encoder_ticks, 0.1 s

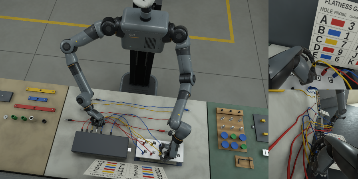R joints 33 68 -69 94 20 7 -8, 622 -235 36, 71 1 -71, 13 98 14, 1, tips 16 33 107, 25 56 110, 6 45 63, -14 42 57. L joints 38 27 -17 71 45 -52 55, 765 188 132, 16 -70 -70, -92 -36 15, 1, tips 16 -33 107, 25 -57 110, 6 -45 64, -14 -43 56. Torso joints 730. Base. Camera 965 23 1394, -44 -3 -90, -12 99 3
2422,2826,1259,3120,2274,2127,1962,1,16,33,107,25,56,110,6,45,63,-14,42,57,2483,2352,1853,2852,2556,1457,2672,1,16,-33,107,25,-57,110,6,-45,64,-14,-43,56,730,0,0,2048

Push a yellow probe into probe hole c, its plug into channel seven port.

2426,2827,1257,3120,2276,2126,1966,1,18,38,105,25,51,107,6,45,63,-13,42,57,2483,2350,1856,2849,2559,1455,2674,0,18,-37,106,24,-52,107,6,-45,64,-13,-43,56,730,0,0,2048
